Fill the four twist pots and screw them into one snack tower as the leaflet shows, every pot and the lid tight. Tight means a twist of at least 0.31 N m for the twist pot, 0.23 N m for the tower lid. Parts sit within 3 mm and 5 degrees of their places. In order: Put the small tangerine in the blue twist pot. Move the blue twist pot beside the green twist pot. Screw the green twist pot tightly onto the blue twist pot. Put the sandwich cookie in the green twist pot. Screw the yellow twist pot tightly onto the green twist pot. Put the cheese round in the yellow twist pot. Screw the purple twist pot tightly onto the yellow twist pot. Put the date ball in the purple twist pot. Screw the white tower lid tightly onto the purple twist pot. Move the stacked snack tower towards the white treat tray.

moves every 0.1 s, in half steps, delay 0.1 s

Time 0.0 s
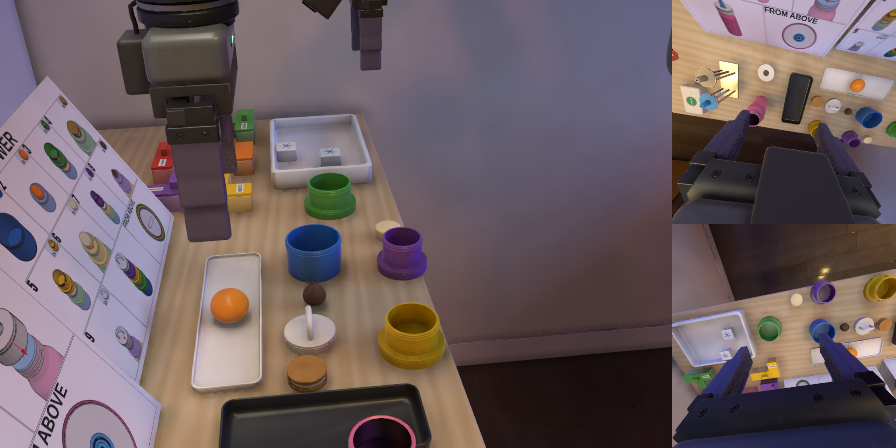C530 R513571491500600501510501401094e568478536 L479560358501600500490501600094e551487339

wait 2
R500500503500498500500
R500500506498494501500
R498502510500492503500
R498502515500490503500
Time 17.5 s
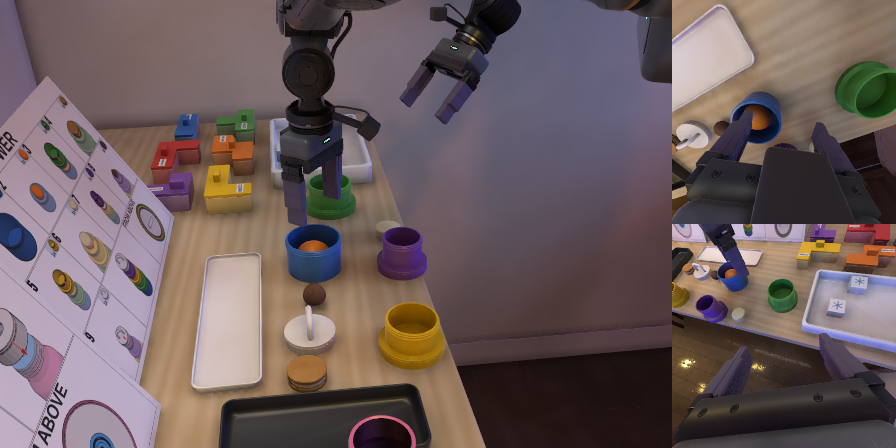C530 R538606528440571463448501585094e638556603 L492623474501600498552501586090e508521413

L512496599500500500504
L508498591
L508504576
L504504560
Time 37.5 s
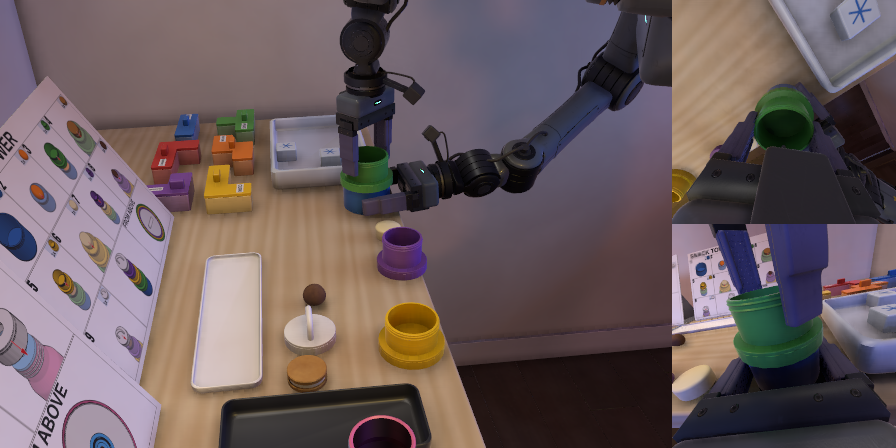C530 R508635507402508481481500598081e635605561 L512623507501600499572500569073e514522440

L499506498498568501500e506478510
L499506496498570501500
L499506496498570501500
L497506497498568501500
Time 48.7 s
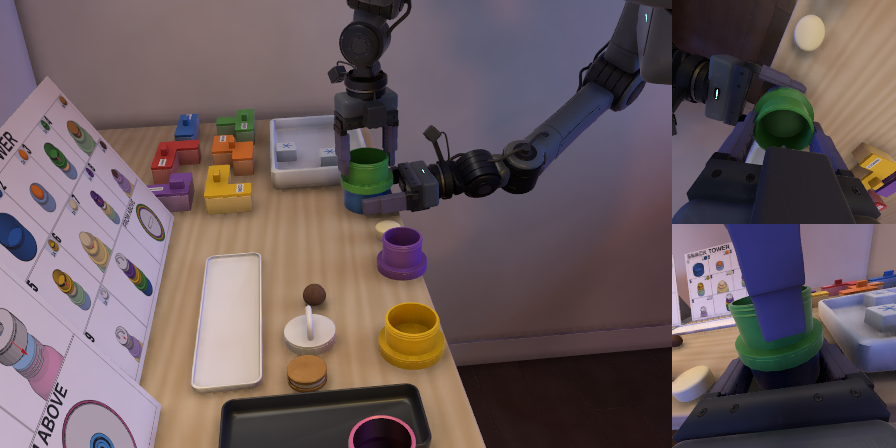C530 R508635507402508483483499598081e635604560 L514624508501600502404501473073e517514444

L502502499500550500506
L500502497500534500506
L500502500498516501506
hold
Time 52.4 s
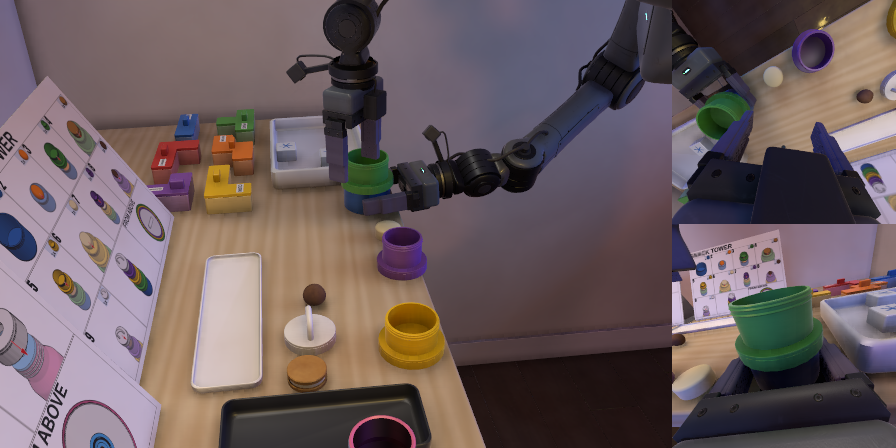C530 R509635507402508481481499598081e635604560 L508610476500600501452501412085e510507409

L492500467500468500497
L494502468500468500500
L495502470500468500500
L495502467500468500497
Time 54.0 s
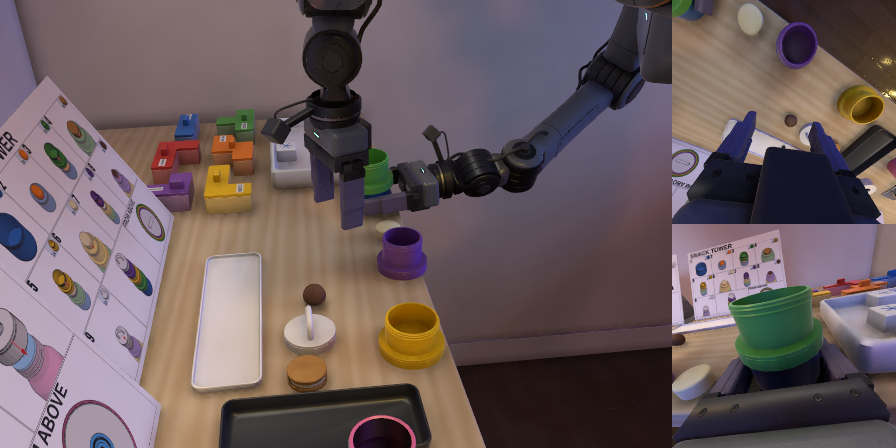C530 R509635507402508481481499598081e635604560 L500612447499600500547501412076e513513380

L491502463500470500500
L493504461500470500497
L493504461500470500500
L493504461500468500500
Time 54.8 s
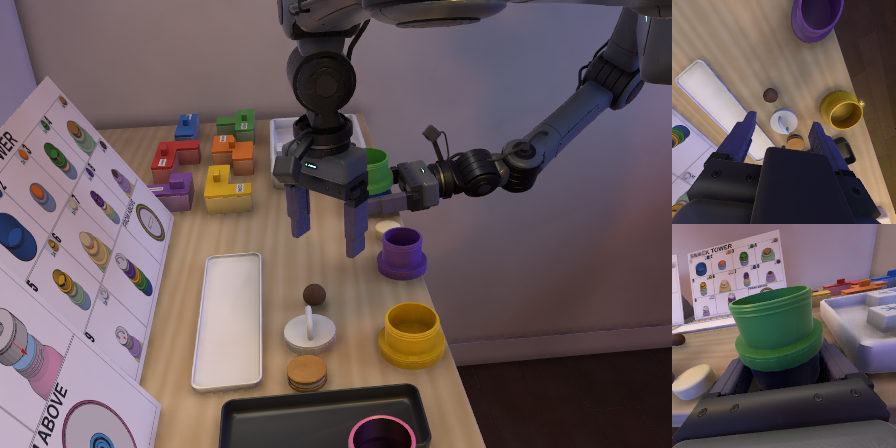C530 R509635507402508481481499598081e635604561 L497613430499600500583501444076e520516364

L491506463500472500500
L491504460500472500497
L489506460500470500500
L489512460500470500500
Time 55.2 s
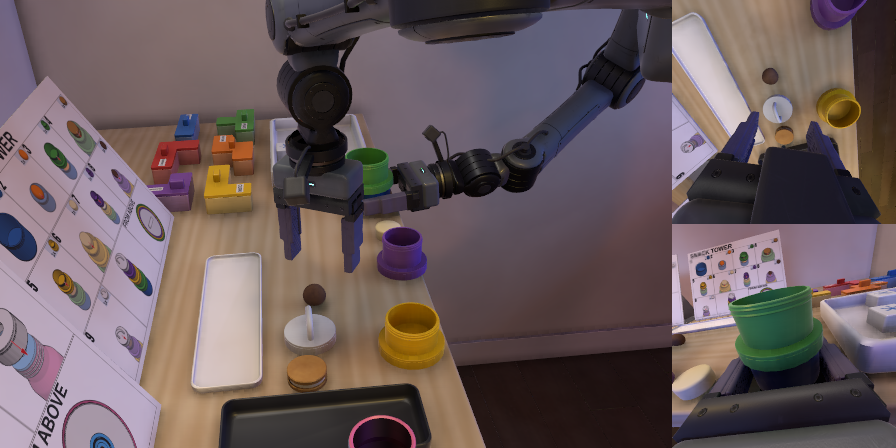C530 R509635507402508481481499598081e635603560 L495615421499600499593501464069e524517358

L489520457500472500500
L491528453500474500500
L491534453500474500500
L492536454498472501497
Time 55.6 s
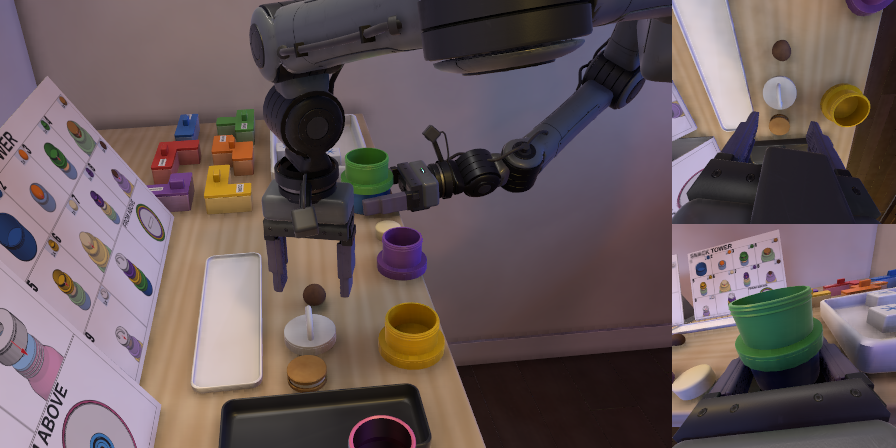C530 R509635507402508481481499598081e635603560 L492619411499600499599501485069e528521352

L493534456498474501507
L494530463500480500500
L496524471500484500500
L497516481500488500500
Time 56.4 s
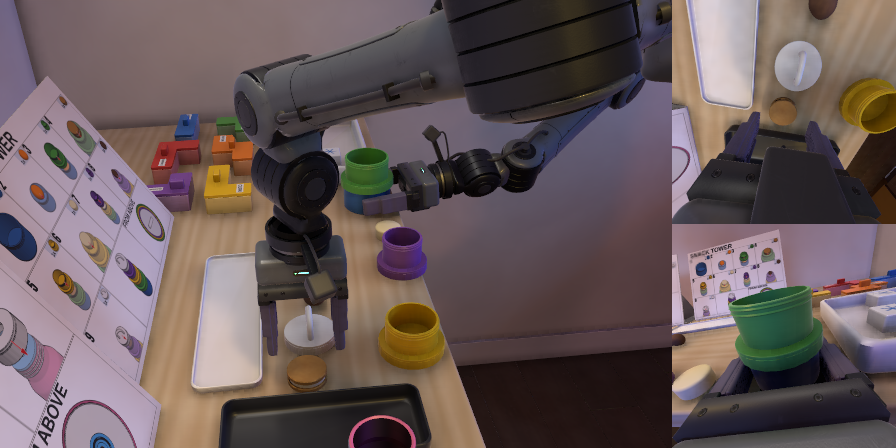C530 R509635507402508481481499598081e635603560 L490629399499600499600501510066e532525347

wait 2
L498506501
L497514500500500500503
L497524500
L496532498500500500496
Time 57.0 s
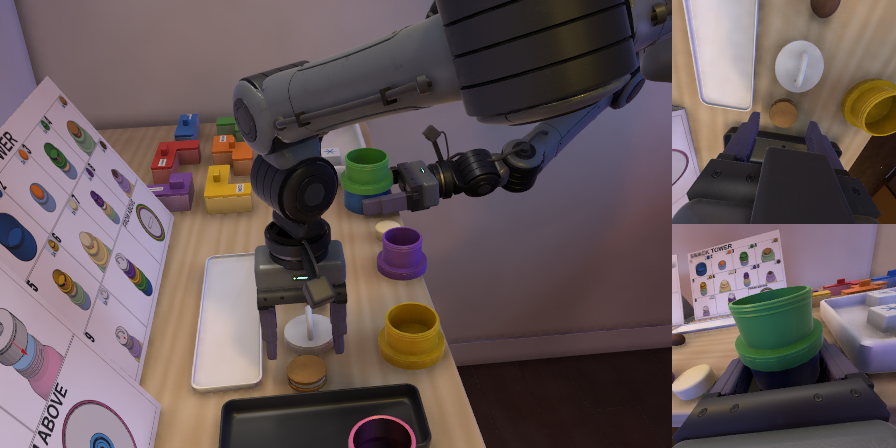C530 R509635507402508481481499598081e635603560 L490632399499600499600501510066e531526348

L499534498
L498532501500500500497
L498526501
L498516501500500500497
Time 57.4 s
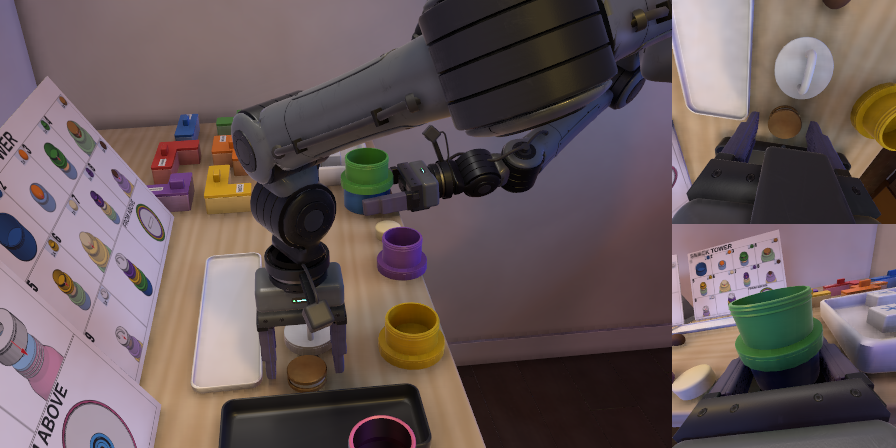C530 R509635507402508481481499598081e635603560 L489639399500600499600500510062e529529350

L500508500
hold
L500500500501500502497
L500500500501500502497
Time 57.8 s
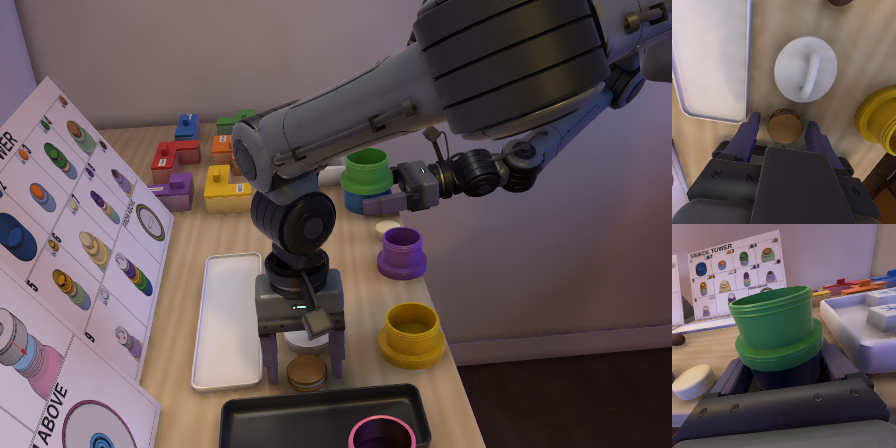C530 R509635507402508481481499598081e635603560 L489640399499600499600501510063e529529350

hold
hold
L500500500500500500497
hold
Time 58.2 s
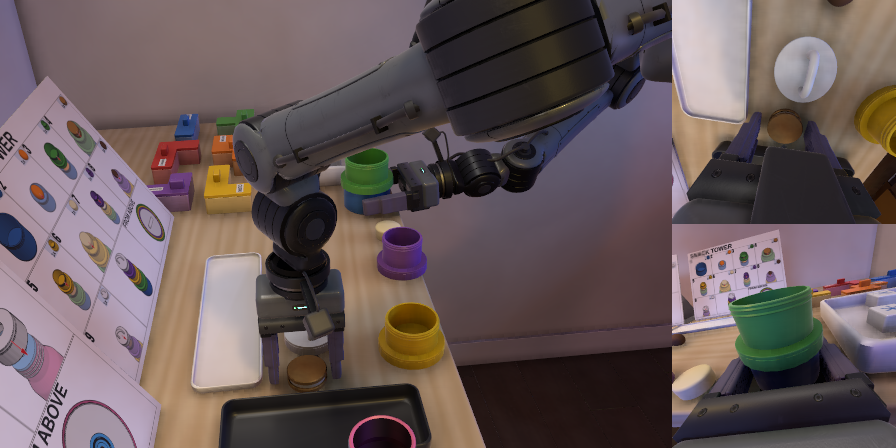C530 R509635507402508481481499598081e635603560 L489640399499600499600501510059e529529350

L500500500500500500497
hold
L500500500500500500497
hold
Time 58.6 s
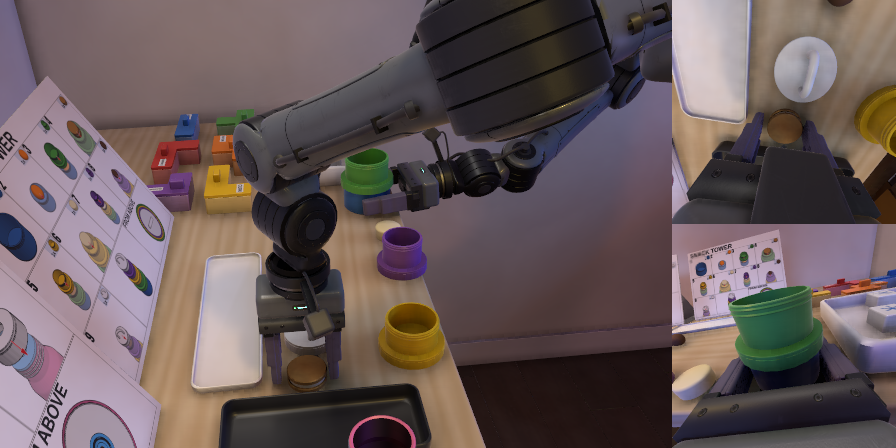C530 R509635507402508481481499598081e635603560 L489640399499600499600501510053e529529350

L500500500500500500497
hold
L500500500500500500497
hold
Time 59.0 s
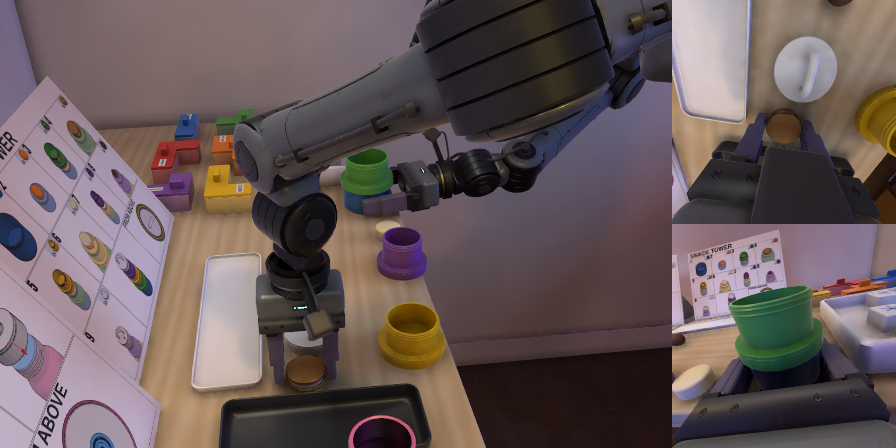C530 R509635507402508481481499598081e635603560 L489640399499600499600501510048e530529350

L500500500500500500497
hold
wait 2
L500490500
L500476500
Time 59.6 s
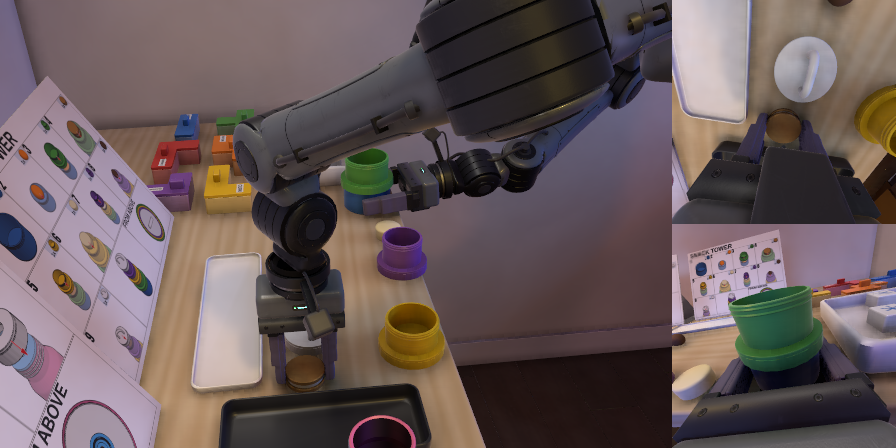C530 R509635507402508481481499598081e635603560 L489640399499600499600501510047e530529350

L500462503
L500454506
L502448514
L507446526499496498500
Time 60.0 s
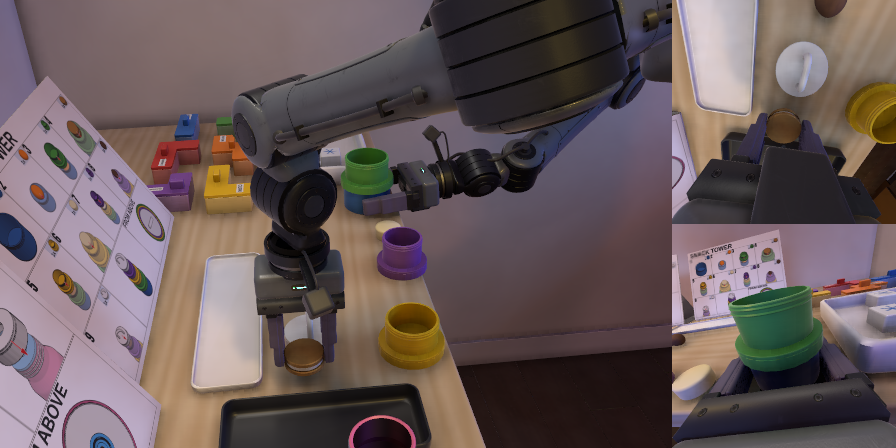C530 R509635507402508481481499598081e635603560 L489631400499600499600501510047e531526348

L511442546499492498500
L518442566500488500500
L520450581500486500500
L518460588499484498500e459476554
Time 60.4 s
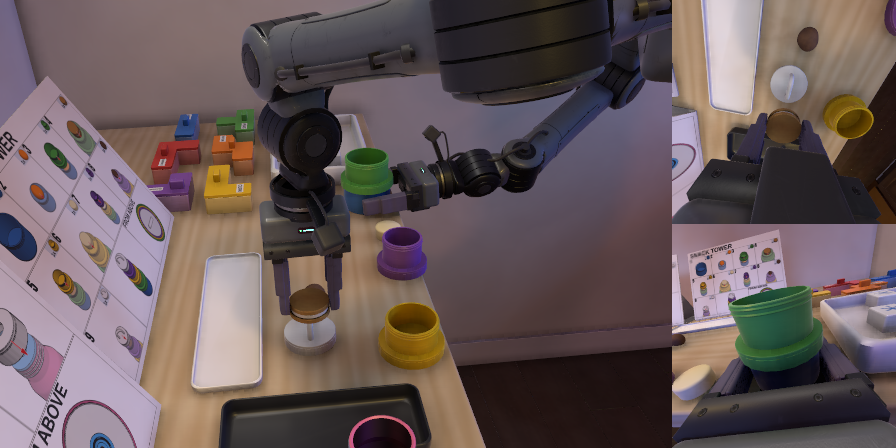C530 R509635507402508481481499598081e635603560 L493618411499600499599501517047e527522353

Re500502503 L518474588499482498500e457466564
L520484584500482500500
L518490585502482499500e463482564
L520494586502480499500
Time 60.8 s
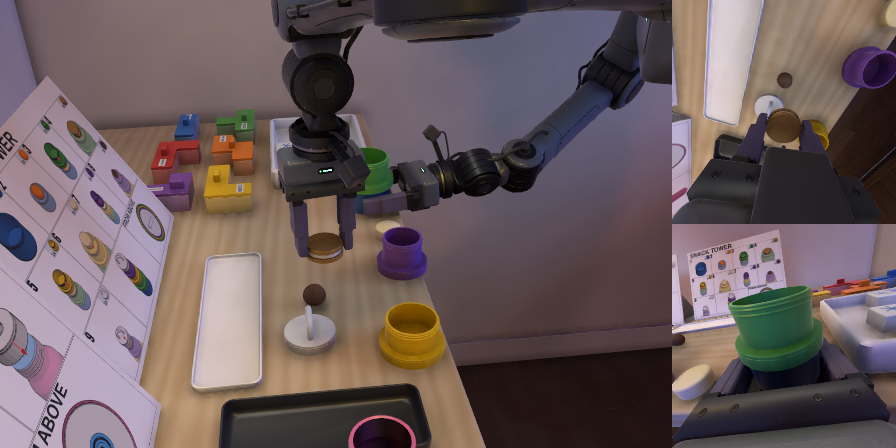C530 R508635507402508481481499598081e635603560 L497613431499600498595501530047e518517368

L519492592500478500500e467474581
L519492595500478500500
L515490596500478500500e474486589
L517492599502476499500
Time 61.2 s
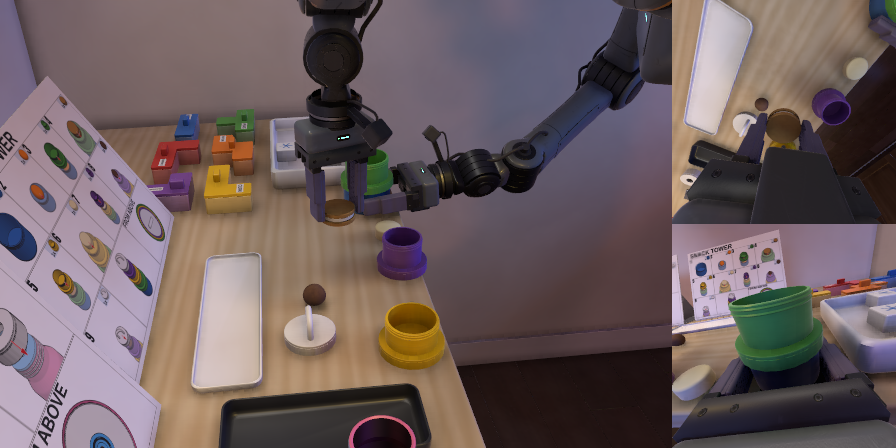C530 R508635507402508481481500598081e635604561 L500611449500600498590501544047e512514382

L514494599500476500500e486486594
L513494594500476500500e495478595
L514492589501478502500
L515494585501478502500
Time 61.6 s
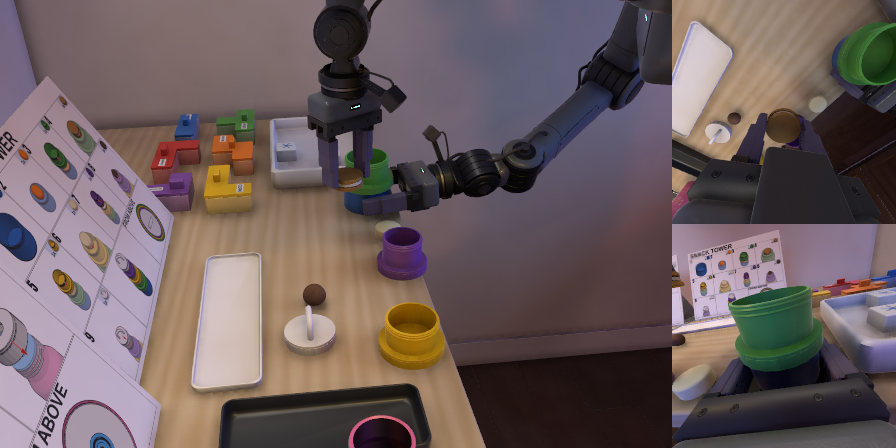C530 R508635507402508481481500598081e635604561 L504609473500600498579501562047e509510408

L517496583500480500500e503504577
L517496581502482499500
L517498575500482500500
L518502569500484500500
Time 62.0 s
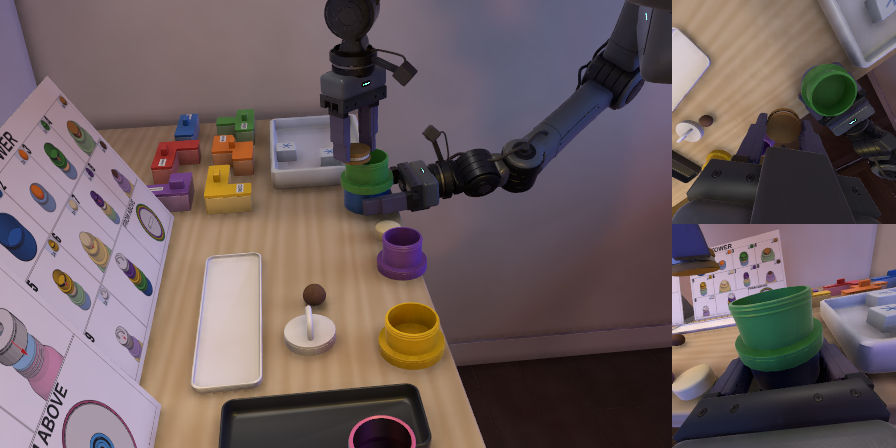C530 R508635507402508481481499598081e635604561 L508608491501600498568501573047e510512425

L517510568501486502500
L514520559500488500500e517514559
L510526539500492500500
L504526520501496502500
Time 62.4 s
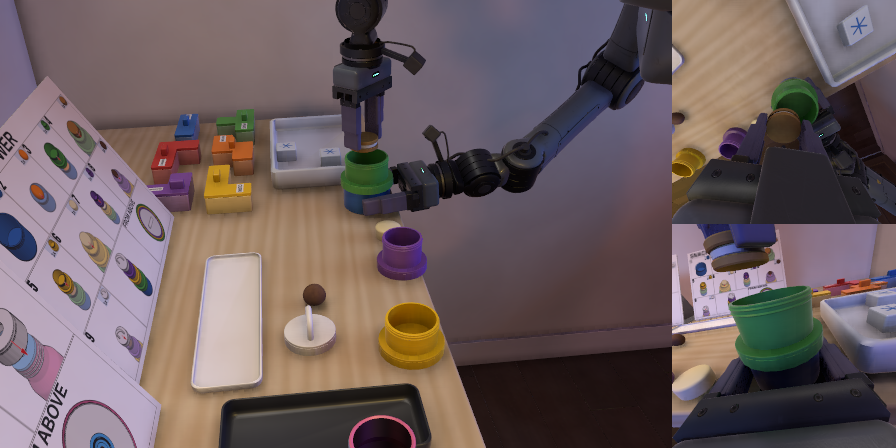C530 R508635507402508481481500598081e635604561 L511611504501600498561501579047e513515436

L499526508
L500524506
L501518504
L501510502
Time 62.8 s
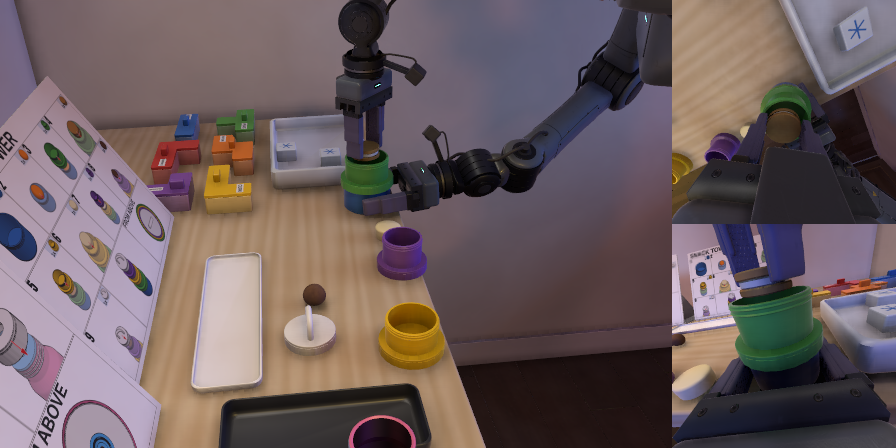C530 R509635507402508481481499598081e635604561 L512617507501600498560501580047e514519439

L500506500
hold
hold
hold
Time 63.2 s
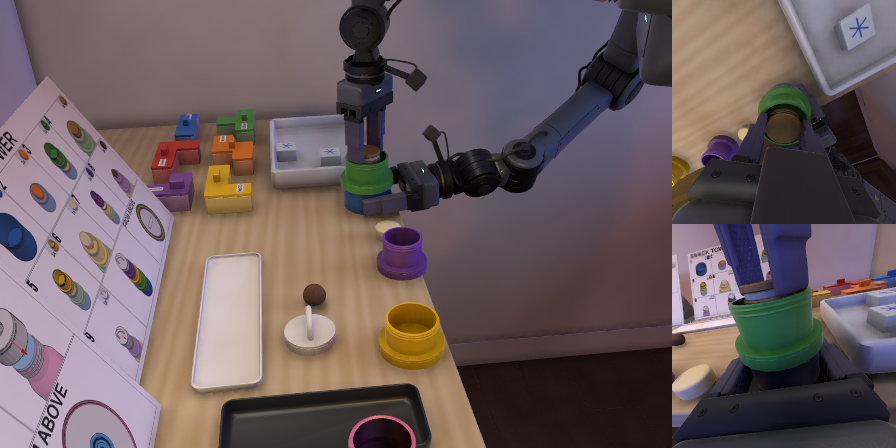C530 R509635507402508481481499598081e635604561 L512618507500600499560501580047e514520440

L500500500500500500513
hold
hold
hold
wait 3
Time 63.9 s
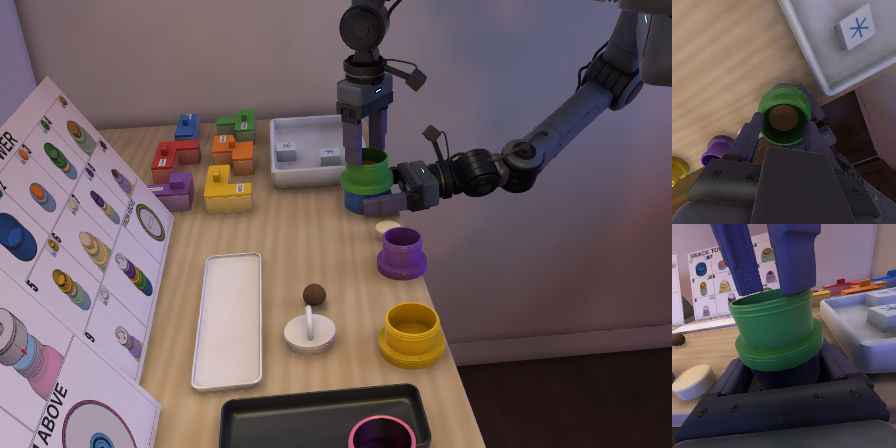C530 R509635507402508481481499598081e635604561 L512618507500600499560501580060e514520440

hold
L499492496
L499484493500500500505
L500478484
L503476476500500500509
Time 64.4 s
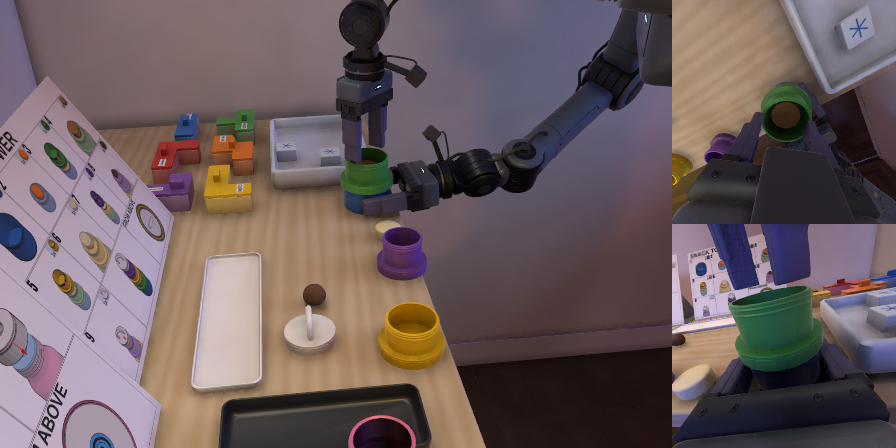C530 R509635507402508481481499598081e635604561 L512616506500600499560501580060e514519438

L504482456500498500500
L506488434499496498504e483484438
L506490413499496498500
L508492400500494500503
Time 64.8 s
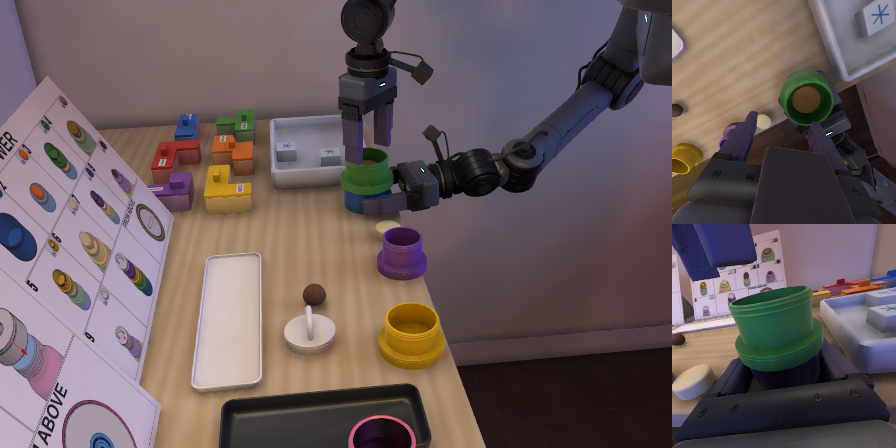C530 R509635507402508481481499598081e635604561 L513612494501600499558501581073e511515429

L511498400500494500500
L512502407500494500500e496496413
L511504409499494498500
L511504409499494498504
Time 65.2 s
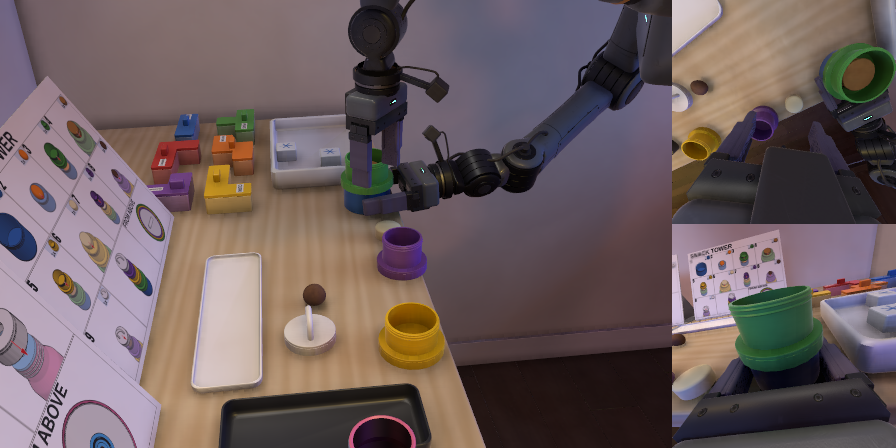C530 R509635507402508481481500598081e635604561 L515612472500600499554501584076e508514407

L512508404500492500500
L515512402500492500500e516504406
L515514402499492498500
L512514407499494498504
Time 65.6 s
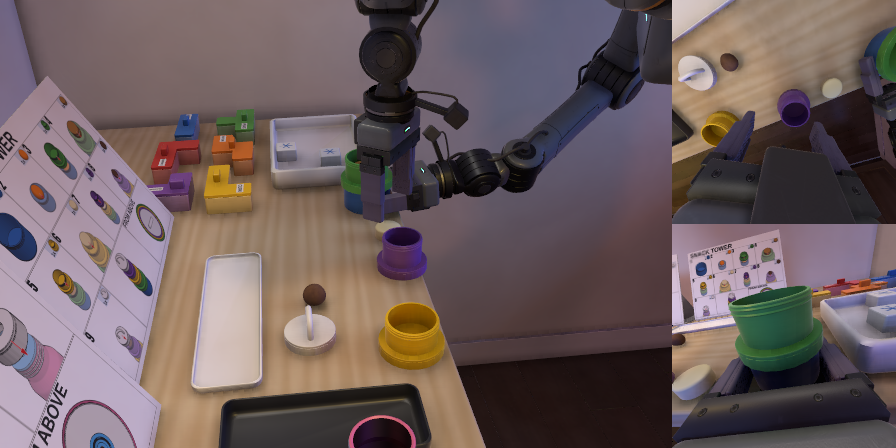C530 R509635507402508481481499598081e635604561 L518613451501600499549501587080e511515386

R500500500 L512518410500494500500
L510520414500494500500
L510522420500494500500e541514425
Re501500502 L507522425500494500500
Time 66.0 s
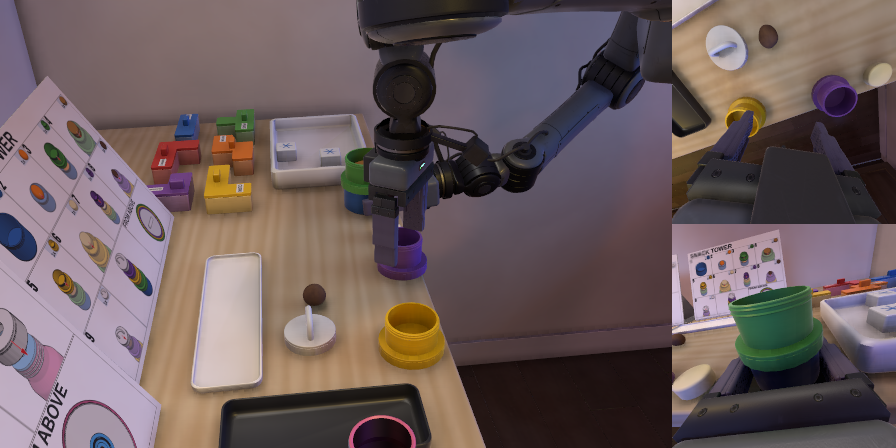C530 R509635507402508481481499598081e635603560 L521618428501600499545500590084e521520362

L503522434500496500500
L504522441497496500505
L502520453e531508462
Re500500500 L503522463500498500500
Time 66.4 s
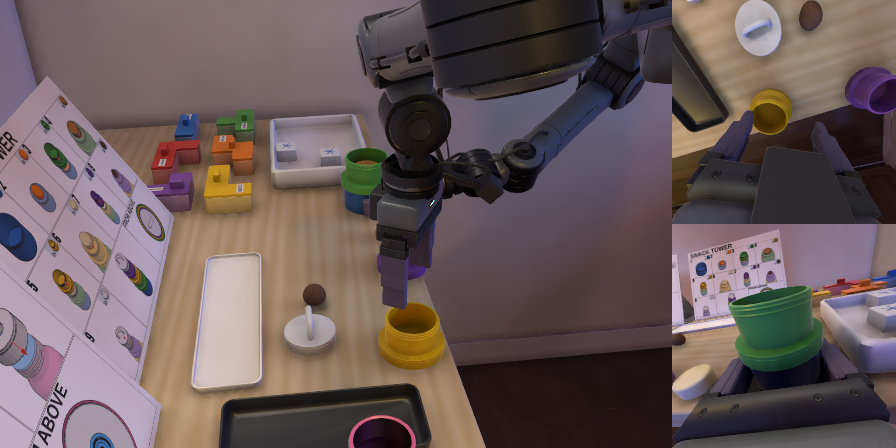C530 R509635507402508481481499598081e635604561 L522623416501600499542501591084e528523351

L503518473
L501514483500500500497
L501508492
hold
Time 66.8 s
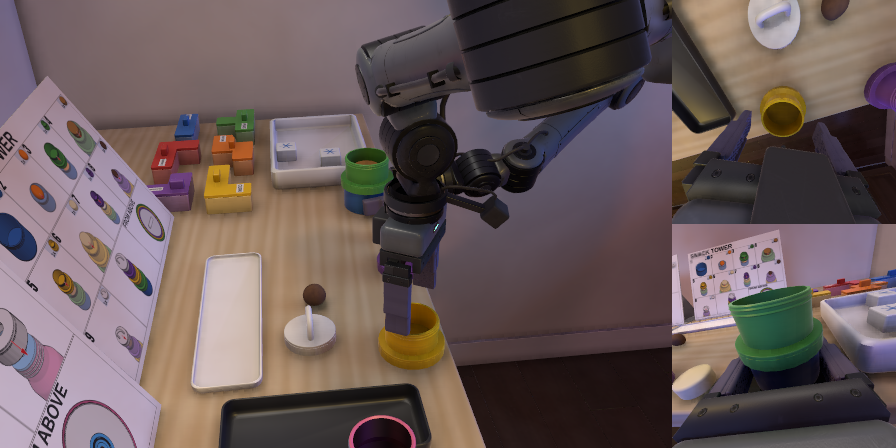C530 R509635507402508481481500598081e635604561 L522626411501600499542500591089e533525346

hold
hold
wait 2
L498506501
L500512503500500500497
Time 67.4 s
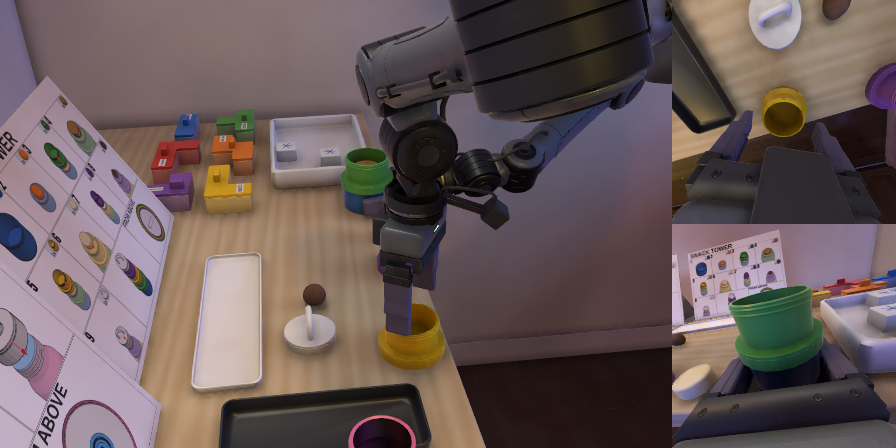C530 R509635507402508481481500598081e635604561 L522626411501600499542501591086e533525346

L501518502
L501524502
L500528500
L500526497500498500497e498518501
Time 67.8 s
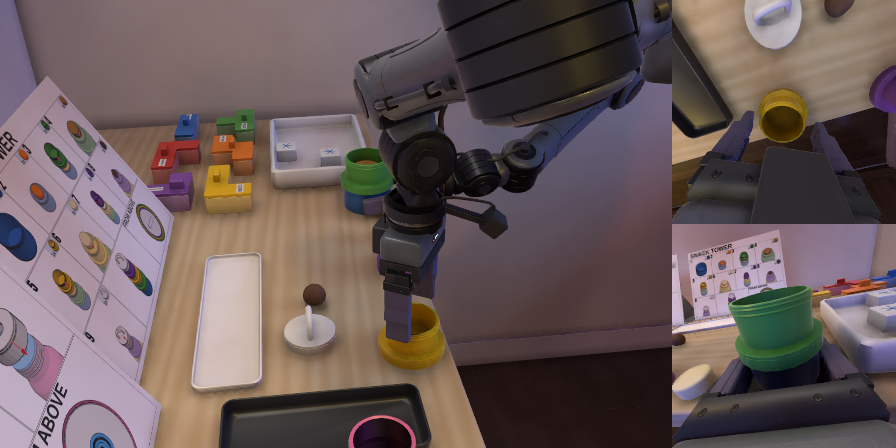C530 R509635507402508481481500598081e635604561 L522630411501600499542501591083e532526348

Re500500500 L500520497
L499512498e500508500
Re500492497 L497506500
Le502506499
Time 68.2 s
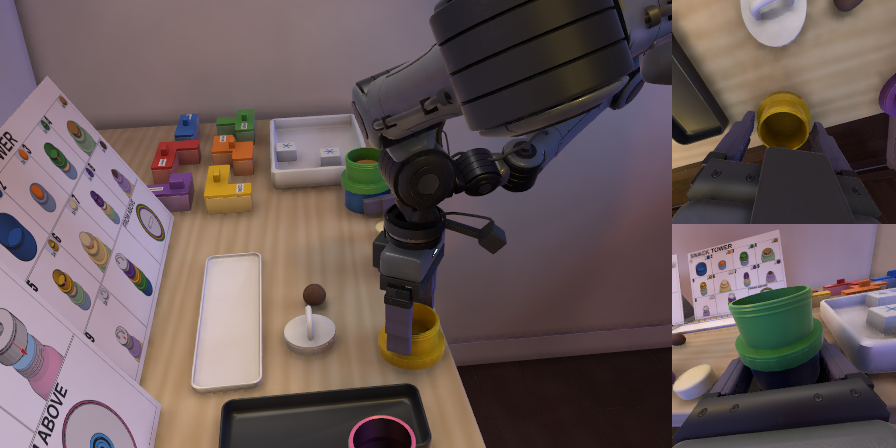C530 R509635507402508481481499598081e635604561 L522635411501600499541501591080e531528348

Re502496499
Le503504497
hold
hold
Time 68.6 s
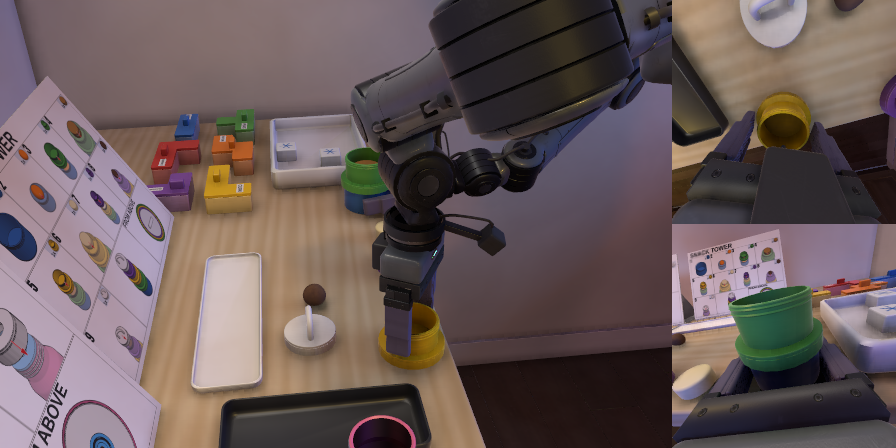C530 R509635507402508481481499598081e635604560 L522635411501600499541501591080e531529348

L500500500500500500496
hold
L500500500
L500500500500500500496
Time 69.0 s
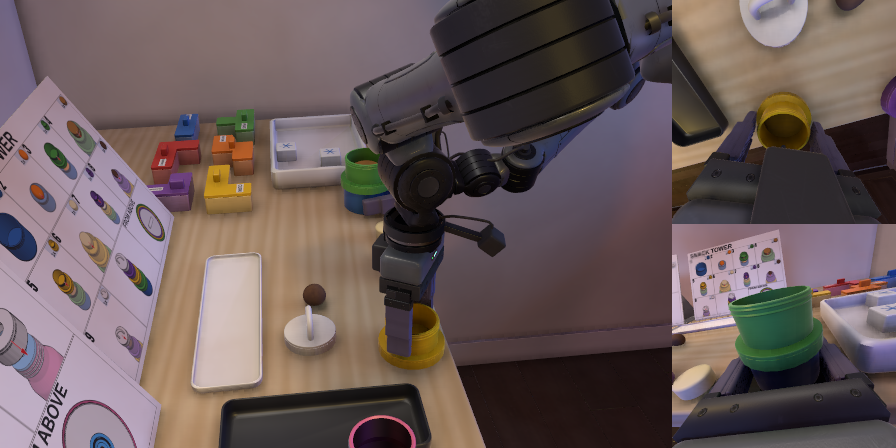C530 R509635507402508481481499598081e635604560 L522635411501600499541501591076e531529348

hold
L500500500500500500496
hold
L500500500500500500496
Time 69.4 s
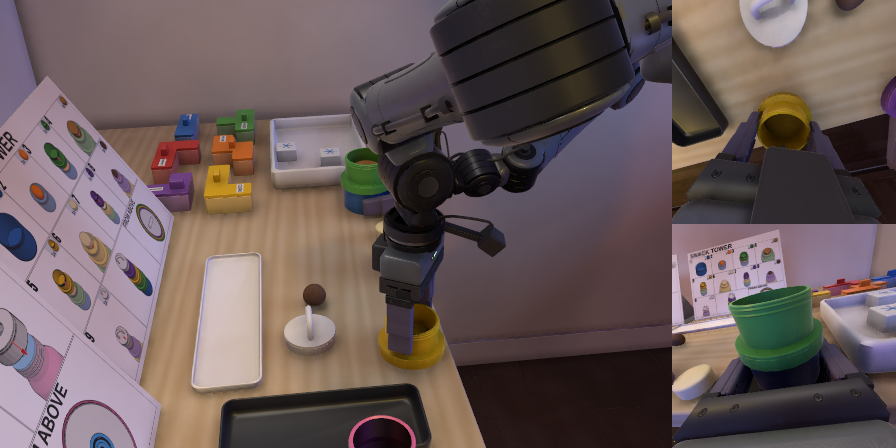C530 R509635507402508481481499598081e635604560 L522635411501600499541501591068e531529348

hold
L500500500500500500496
hold
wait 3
L498490501
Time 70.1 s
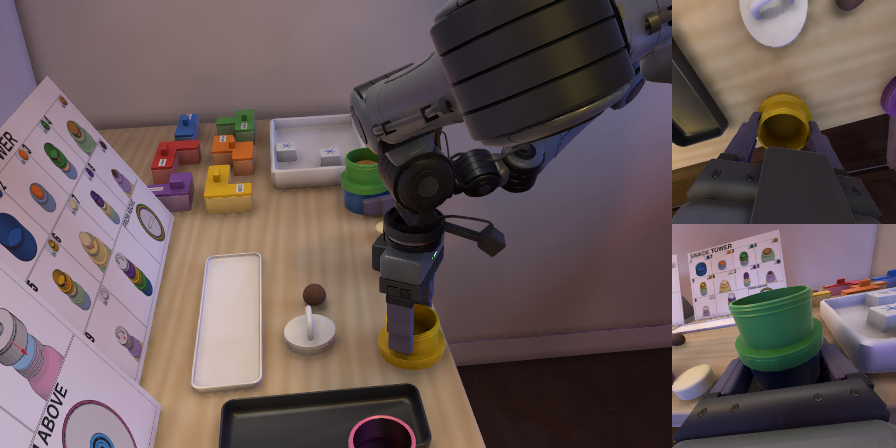C530 R509635507402508481481499598081e635604560 L522635411501600499541501591065e531529348

L498480504
L498472504
L497464505
L498452510
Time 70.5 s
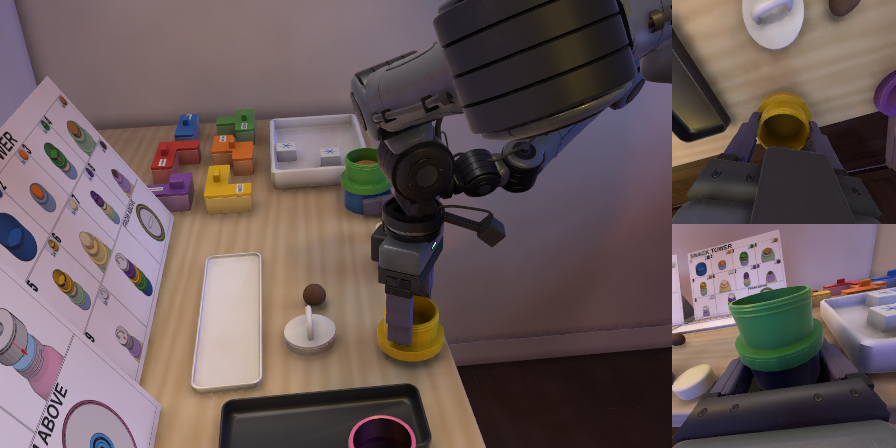C530 R509635507402508481481499598081e635604560 L522631412501600499541501591065e532528347

L497442518
L496436544
L495436568e452460558
L496446581500498500500
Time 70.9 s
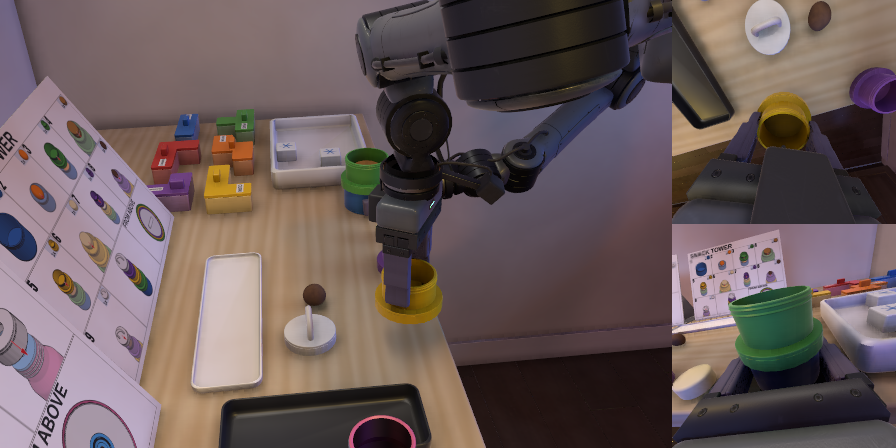C530 R509635506402508481481500598081e635604560 L521619417501600499541500591065e530523350

L496460583
L495474586500498500500e453470586
L491482587500498500500e459458594
L488486587
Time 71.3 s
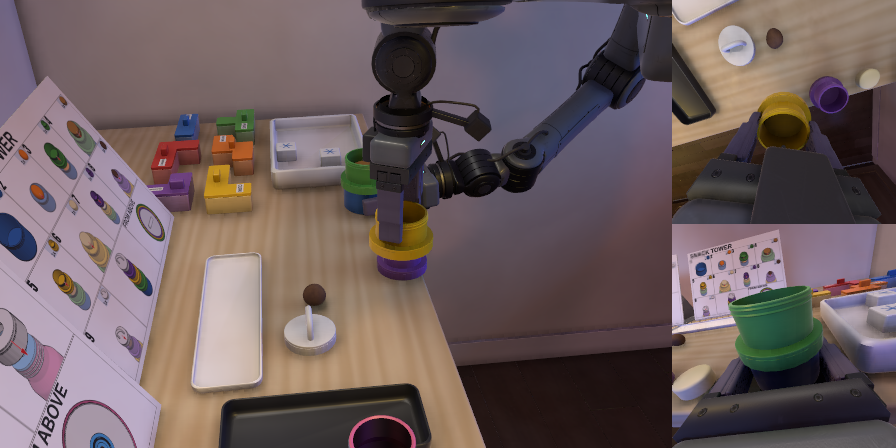C530 R509635507402508481481500598081e635604560 L520609435501600499539501592065e518515368

L488486590500498500500e471476592
L489488591e474500586
L486488594e473542576
L488494593502498499500e476566576
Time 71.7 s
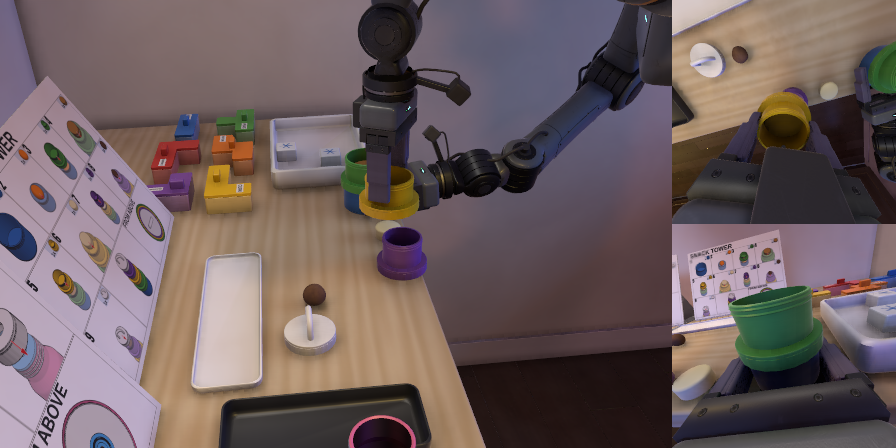C530 R509635507402508481481500598081e635605561 L517606458501600498538501592065e510514393

L489496594e483552584
Re500496500 L491498590501498502500
L491498584e500498582
Re501504504 L492496579501498502500e506478577
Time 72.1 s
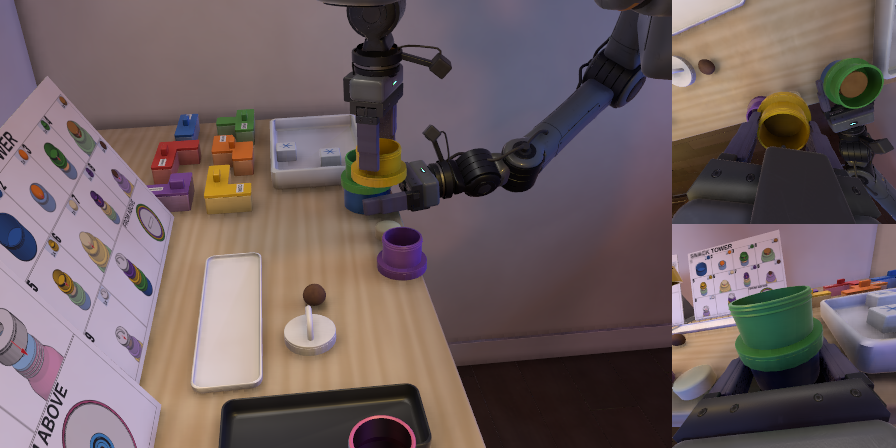C530 R509635507402508481481499598081e635603560 L515605476502600499537501593065e507521407

L489496576e513466576
L491502572500498500500e516470573
L492500570e518472572
L493506559e520482562
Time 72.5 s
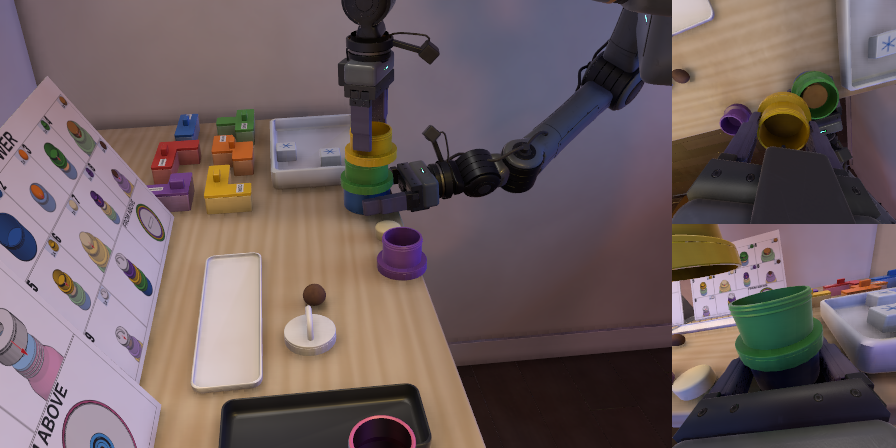C530 R509635507402508481481499598081e635603560 L513605495501600499535501594065e511514428

L494508548
L496510535500498500500
L497510524
L499516514
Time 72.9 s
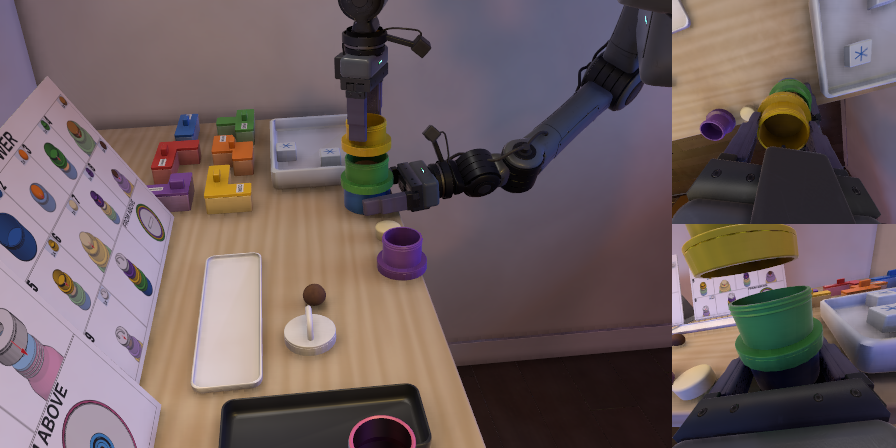C530 R509635507402508481481499598081e635604561 L512606505501600499535501594065e513514436

L499518508
L500514503
L501510502
hold
